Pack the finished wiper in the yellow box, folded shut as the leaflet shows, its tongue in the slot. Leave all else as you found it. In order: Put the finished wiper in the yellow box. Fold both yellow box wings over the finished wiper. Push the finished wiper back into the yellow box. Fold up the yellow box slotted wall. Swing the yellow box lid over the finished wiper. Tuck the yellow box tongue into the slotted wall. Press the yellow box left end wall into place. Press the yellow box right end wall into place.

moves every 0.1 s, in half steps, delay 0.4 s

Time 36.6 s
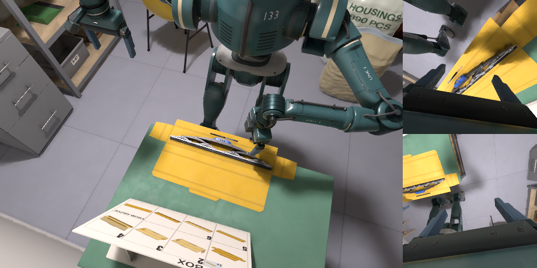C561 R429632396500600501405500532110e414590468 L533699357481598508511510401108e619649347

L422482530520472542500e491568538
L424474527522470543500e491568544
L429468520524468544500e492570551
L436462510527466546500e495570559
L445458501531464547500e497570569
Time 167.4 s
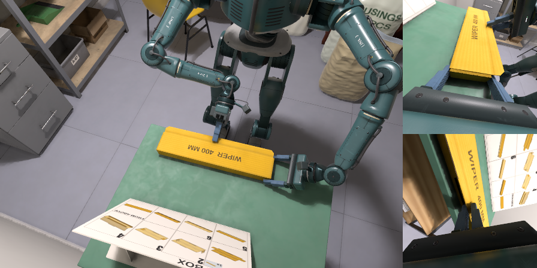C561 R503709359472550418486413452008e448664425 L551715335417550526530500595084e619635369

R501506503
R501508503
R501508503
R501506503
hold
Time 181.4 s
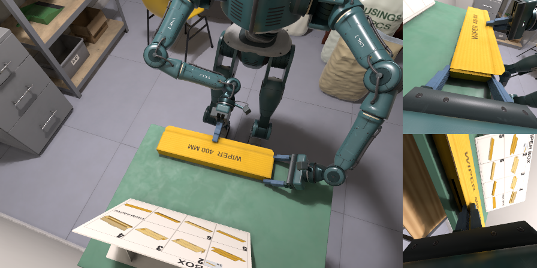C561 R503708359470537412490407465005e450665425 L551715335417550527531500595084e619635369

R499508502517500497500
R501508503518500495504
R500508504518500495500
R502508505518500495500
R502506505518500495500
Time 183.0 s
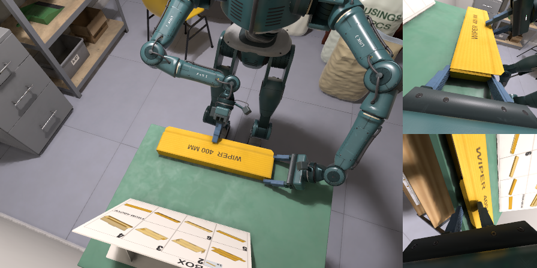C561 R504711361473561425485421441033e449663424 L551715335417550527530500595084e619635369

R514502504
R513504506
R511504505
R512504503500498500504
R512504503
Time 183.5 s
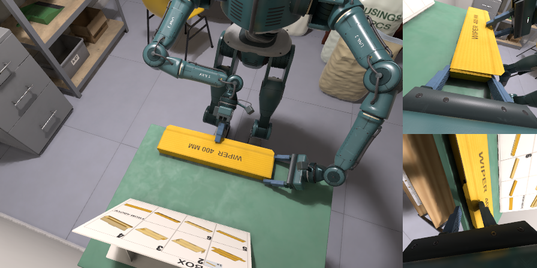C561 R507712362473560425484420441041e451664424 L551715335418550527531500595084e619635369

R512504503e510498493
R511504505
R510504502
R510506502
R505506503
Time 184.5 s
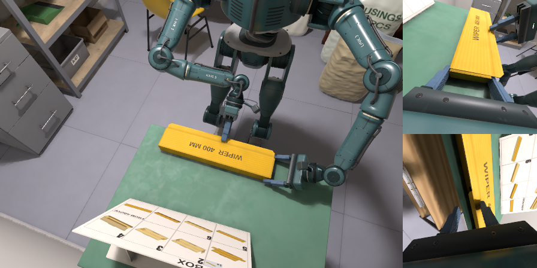C561 R512713363473560424485420442046e455666422 L551715335418550527531500595084e619635369

hold
R500500500500500500500
R499502502504500500500
hold
hold
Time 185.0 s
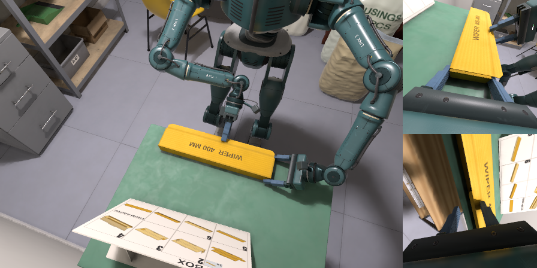C561 R513713363473559424485419443046e455666422 L551715335417550527531500595084e619635369

hold
hold
R499502502516502494500
R499498502529504489495
R499494502534502487500
R497494501534500489493
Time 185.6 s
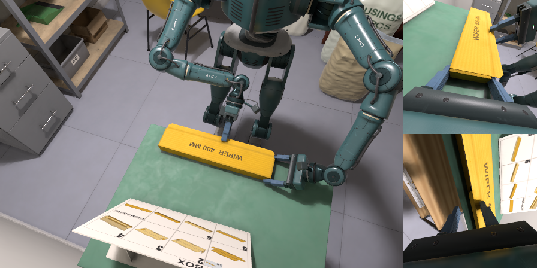C561 R513713363473559424485419443046e455666422 L551715335417550527531500595084e619635369

R497494501534500489500
R497494501536502488495
R498494499538502489500
R498496499538500489497
R498496499538500489500
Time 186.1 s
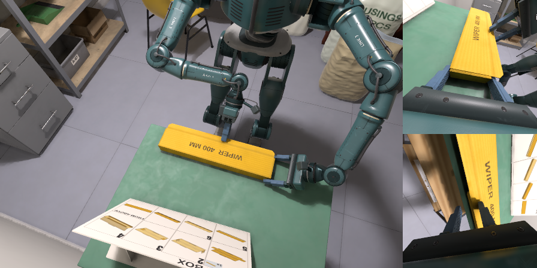C561 R513712364478576439478435427038e454664421 L551715335417550527531499595084e619635369

R500496500536500488500
R498496499536500488500
R498496499536502488500
R498496499535502490500
R500496500533500491500
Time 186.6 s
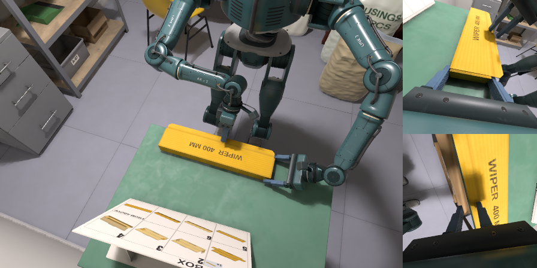C561 R513710364487594467472465411030e455660419 L551715335417550527531499595084e619635369

R500496500528500491500
R500498500521500492500
R499500497512500497500
R497502492504500500493
R496504489
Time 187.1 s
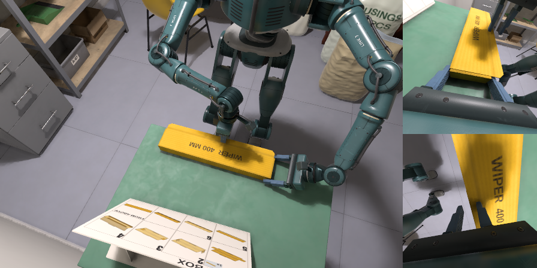C561 R513708364496600499470498405030e459658415 L551715335417550527531499595084e619635369

R497504492500500500491
R497504492 L500502500
R498504495
R496504494
hold
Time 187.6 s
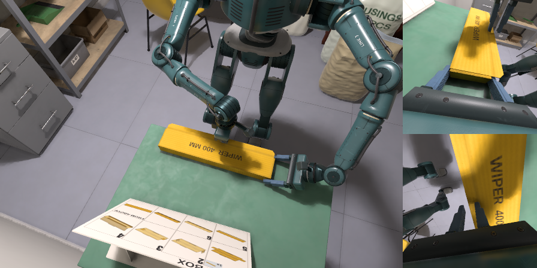C561 R513708363500599510470510405023e462657413 L551715335417550527531499595084e619635369

hold
R499504497497502501495
hold
R498504499500500500500
Re499494497
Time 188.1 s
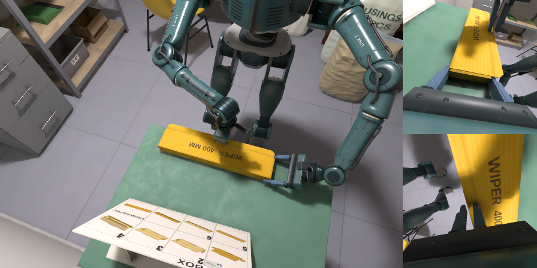C561 R512708362500599510471510405015e463657413 L551715335417550527530500595084e619635369

hold
hold
hold
hold
R500504500499500502503
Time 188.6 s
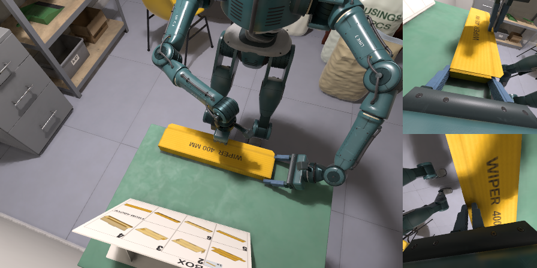C561 R512708362500600510470509405010e462656413 L551715335417550527531500595084e619635369

R498504499497500503503
R499504497492500503496
R499506497485500504500
R499508502480500506500
R499510502476500509500
R500510500473500510500
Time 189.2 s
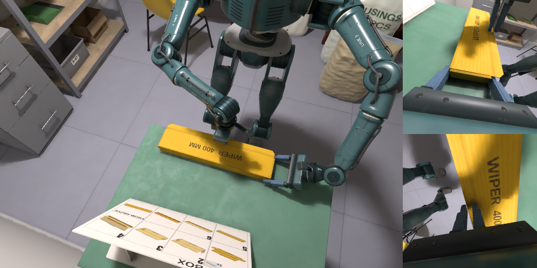C561 R512708362500600508470508405009e462656413 L551715335417550527531500595084e619635369

R498510499474500508500
R499508497474500508505
R498508495474500508500
R498508495477500507508
R498506495480500506500
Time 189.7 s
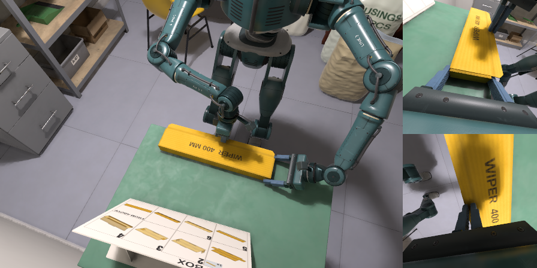C561 R512709361493599487470486405006e458657415 L551715335417550527531500595084e619636369

R497508497481500507506
R496508494481500507500
R497508497483500508505
R497508497484500506500
R499510497484500506505
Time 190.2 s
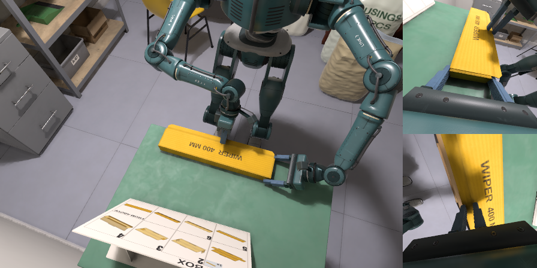C561 R511709360487593466472464411019e455659418 L551715335417550527531500595084e619636369

R499510497484500506500
R500510500487500505500
R500510500492500503500
hold
hold
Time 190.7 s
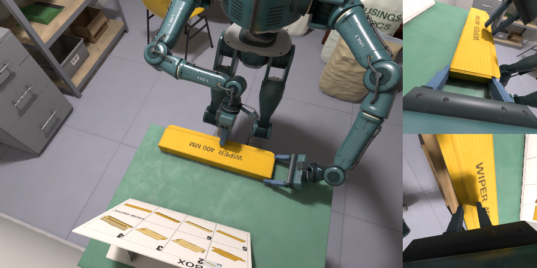C561 R511708359482586452474449418029e454660419 L551715335417550527531500595084e619636369

L499500497500500500504
hold
hold
L501500498
L511500494
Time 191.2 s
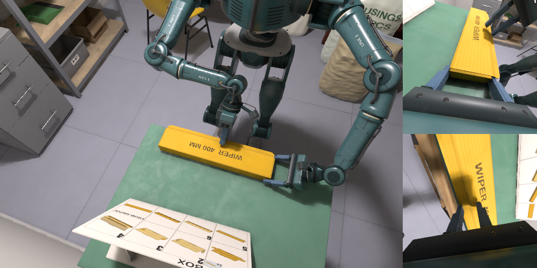C561 R511708359481583448475444421030e454660419 L551715335417550527531500595085e619636369

L522500490
R498506499 L531500490
L531496490
L523486493501498498500
L511474496502496496500
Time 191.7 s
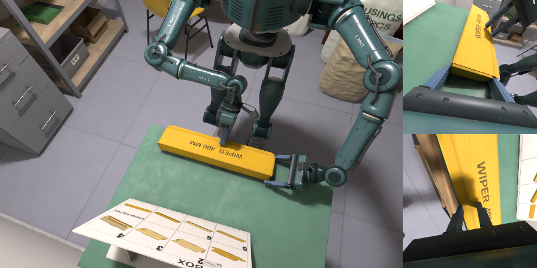C561 R511709359481583448475445421030e454660419 L552714334417550526531500595089e619636369

L500464500502494496500
L493458501503492497500
L480456506503492499500
L463458509503492499490
L442462515504492500500
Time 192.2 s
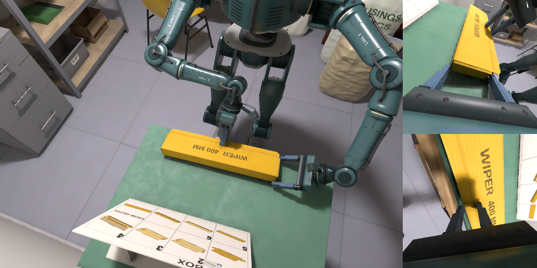C561 R511709359481583448475444421031e454661419 L557711332418551525529499596089e622633370

L424468522506492501490
L411472531507494503490
L400476535509492504490
L395478537511492505490
L392480538511494505500
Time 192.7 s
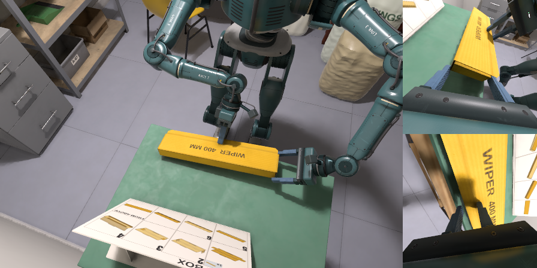C561 R509706359477581446474442423032e453660419 L554704333419555519522499598087e626623371

L393482541513494506500
L396484540515494505500
L405484538515496505500
L411484536515494507500
L421486534516494508500
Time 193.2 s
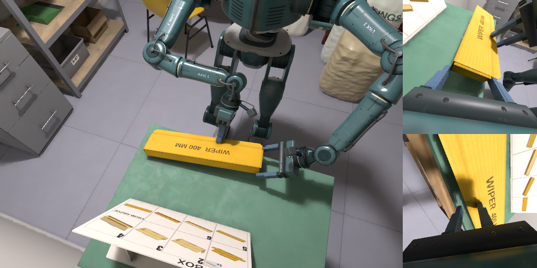C561 R508705359476580445473440424033e453659420 L540704337420558512515500599086e622620370

L428486531515494507500
L445478523511496505500
L459474518
hold
hold
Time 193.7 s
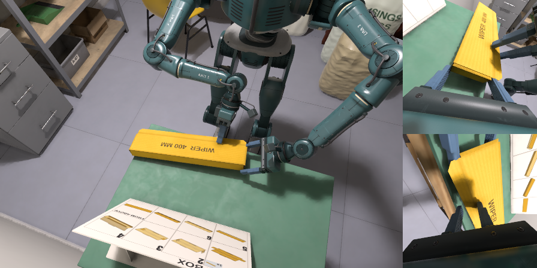C561 R509706359477580445473441424033e453660420 L527707341420560509509497600086e615621368

R516530503 L472476513
R514526502509492495500 L476480513508500506500
R512524503508494497500 L480484510506500505500
R510520502507496499500 L485488509505500504500
R508516502507498499500 L489490506
R505512503505498498500 L494494504504502502500
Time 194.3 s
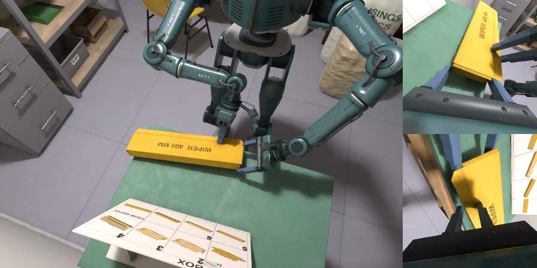C561 R509706359477580445473441424033e453660420 L525708342421560508508497600086e613621367

R504510502 L497496501502502501500
R501508503503498499500 L502500501500502500500
R501506503503500499500
hold
hold
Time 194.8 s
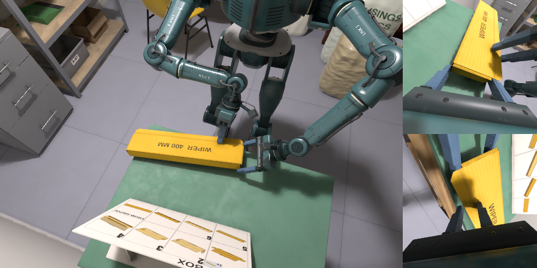C561 R509706359476581446473441424031e453660419 L525708342421560508508497600086e613621367

R501504503505498498504 L503498499
R501502503511498496500 L507498499
R499498502512498497503e496488494 L510498498
R497500501512498497500 L513500495500502500500
R496500498513498495503 L515500496500504500500
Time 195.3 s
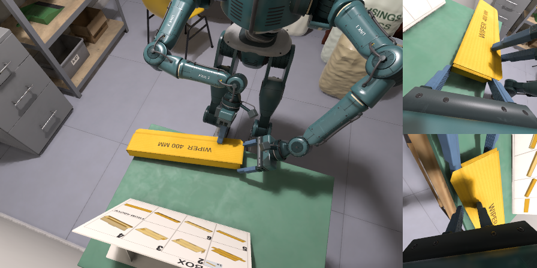C561 R509706359477581446473441424032e453660419 L526708342421561508508498600085e613622367

R496500498513498495500 L515500496
R497502497511500496504 L512500497
R499502497508500497500 L511502496500502500500
R499502497508500497500 L511502496
R498502499508498497500 L512502497502502501500
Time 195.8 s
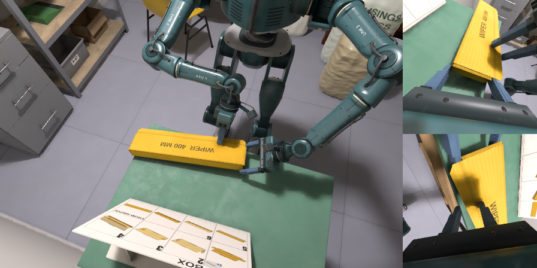C561 R509706359481587455473451417041e453658419 L528708341421560509509497600085e614621367

R499502497507498499504 L513502495501502503500
R499504497507500499500 L513502495
R499502497507500499500 L511502496499502502500
R498502499508500497503 L511502496
R498504499508500497500 L511502496500504500500
